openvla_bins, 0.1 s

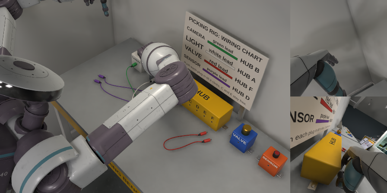R 137 6 1573, 19 71 68, 54 51 -67, 0, tips 20 44 133, 27 70 136, 9 56 78. L -242 -459 1674, 1 67 75, 66 55 -50, 119, tips 22 14 152, 30 -130 154, 6 -130 154. Base. Camera 1209, 0 -67 -74

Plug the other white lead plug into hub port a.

128 128 128 127 129 128 0 128 128 128 128 128 128 128 128 128 128 128 128 128 128 128 255 128 128 128 128 128 128 128 128 128 128 128 128
